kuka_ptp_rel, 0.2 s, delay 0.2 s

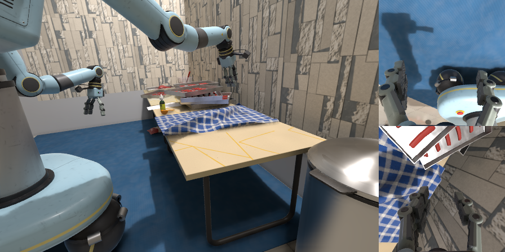R joints 69 17 49 10 -71 -93, 785 -430 471, 42 -10 -90, 89 -11 43, 43. L joints 31 0 90 0 -114 0, 465 241 342, -24 0 -97, 0 -100 0, 104. Torso joints 75. Camera -158 -704 582, 82 47 -32, 48 -88 -7

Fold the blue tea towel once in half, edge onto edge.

R: PTP_REL {A1 -4.07, A2 -1.05, A3 7.65, A4 -1.69, A5 -6.19, A6 9.51}
